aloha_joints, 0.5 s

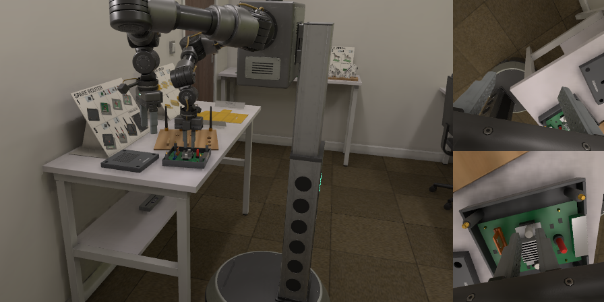R joints 76 -4 -115 97 -68 -17 -87, 372 1 59, 0 0 -100, -99 -13 0, 20. L joints 107 55 -120 134 -72 -4 31, 377 345 233, 1 0 -100, 70 -71 0, 86. Torso joints 854. Base. Camera -197 1456 596, 25 -91 -34, -96 -28 2
[1.864, 0.955, -2.095, 2.343, -1.253, -0.078, 0.542, 0.78, 1.321, -0.067, -2.005, 1.692, -1.185, -0.294, -1.522, 0.19, 0.854, 0.000, 0.000, 0.000]

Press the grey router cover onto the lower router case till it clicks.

[1.742, 0.807, -2.080, 2.119, -1.180, -0.101, 0.474, 0.78, 1.347, -0.068, -1.937, 1.635, -1.231, -0.242, -0.836, 0.72, 0.855, 0.000, 0.000, 0.000]
